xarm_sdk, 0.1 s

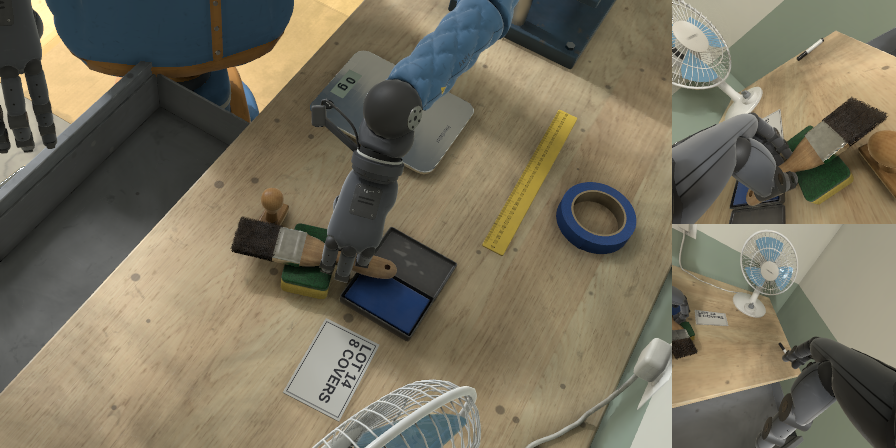R 514 -198 441, 0 0 -100, 100 0 0, 96, tips 17 -13 122, 29 106 124, 6 107 125, -18 107 121. L 634 142 199, -2 -4 -100, -90 44 0, 18, tips 17 -28 123, 25 -63 124, 6 -61 125, -14 -43 56. Camera 1189 -87 1168, -52 20 -83, 23 97 9
right.set_servo_cartesian([514.5, -197.8, 441.0, -179.9, 0.0, 89.9])
right.set_gripper_position(850)
right.move_thumb(16.8, -12.7, 121.9)
right.move_index(29.1, 105.9, 123.5)
right.move_middle(5.6, 107.0, 124.6)
right.move_ring(-18.0, 106.8, 121.1)
left.set_servo_cartesian([633.8, 142.1, 199.4, -179.8, -2.5, -116.2])
left.set_gripper_position(158)
left.move_thumb(16.9, -27.6, 123.2)
left.move_index(24.9, -62.8, 124.4)
left.move_middle(5.6, -61.1, 124.9)
left.move_ring(-13.5, -42.5, 56.3)

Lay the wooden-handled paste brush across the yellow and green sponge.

right.set_servo_cartesian([514.4, -197.9, 441.1, -180.0, 0.0, 89.9])
left.set_servo_cartesian([634.0, 142.1, 199.4, -179.8, -2.6, -116.1])
left.set_gripper_position(29)
left.move_thumb(18.3, -40.5, 119.6)
left.move_index(25.0, -57.1, 122.8)
left.move_middle(5.6, -54.1, 122.1)
left.move_ring(-13.4, -42.6, 56.2)
